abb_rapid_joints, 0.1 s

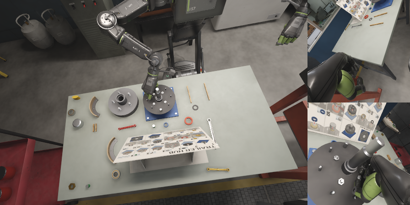R joints 94 64 -118 116 40 -71 106, 469 -336 922, 2 2 -100, 80 -59 0, 6, tips 18 31 106, 18 62 107, 6 43 71, -9 40 63, -21 39 57. L joints -38 64 51 122 94 -75 -28, 321 397 1016, 0 1 -100, -76 65 0, 8, tips 18 -31 106, 18 -63 108, 7 -43 74, -10 -40 66, -22 -39 60. Torso joints 473. Base. Camera 893 -297 1761, -41 -5 -91, 13 99 -11
T_ROB_R: MoveAbsJ [94.0,63.9,-118.1,116.1,40.5,-70.8,105.6], vmax, fine, tool0;
T_ROB_R: g_MoveTo 6.4;
T_ROB_R: Set_thumb [18.1,31.4,106.3];
T_ROB_R: Set_index [18.3,62.2,107.3];
T_ROB_R: Set_middle [6.2,43.3,71.3];
T_ROB_R: Set_ring [-9.4,39.7,63.1];
T_ROB_R: Set_little [-20.9,39.0,56.8];
T_ROB_L: MoveAbsJ [-38.2,63.9,50.5,122.1,94.1,-75.5,-28.2], vmax, fine, tool0;
T_ROB_L: g_MoveTo 7.7;
T_ROB_L: Set_thumb [17.7,-30.5,106.4];
T_ROB_L: Set_index [17.7,-63.3,107.9];
T_ROB_L: Set_middle [6.6,-43.2,73.7];
T_ROB_L: Set_ring [-9.8,-39.8,66.4];
T_ROB_L: Set_little [-21.6,-38.9,59.8];
Set_torso [473.4];
Set_base [0.0,0.0,0.0];

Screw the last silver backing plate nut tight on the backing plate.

T_ROB_R: MoveAbsJ [97.5,70.8,-122.1,116.0,40.0,-51.4,81.9], vmax, fine, tool0;
T_ROB_R: g_MoveTo 6.6;
T_ROB_R: Set_thumb [17.1,31.4,106.3];
T_ROB_R: Set_index [18.3,61.3,107.3];
T_ROB_R: Set_middle [6.2,43.3,74.3];
T_ROB_R: Set_ring [-10.4,40.7,66.1];
T_ROB_R: Set_little [-20.9,39.1,59.8];
T_ROB_L: MoveAbsJ [-37.8,63.9,50.3,122.0,94.0,-75.6,-28.1], vmax, fine, tool0;
T_ROB_L: g_MoveTo 7.4;
T_ROB_L: Set_thumb [17.7,-30.6,106.3];
T_ROB_L: Set_index [18.1,-62.5,107.4];
T_ROB_L: Set_middle [6.6,-43.2,73.8];
T_ROB_L: Set_ring [-10.0,-39.9,66.2];
T_ROB_L: Set_little [-21.1,-38.9,59.1];
Set_base [0.0,0.1,0.0];
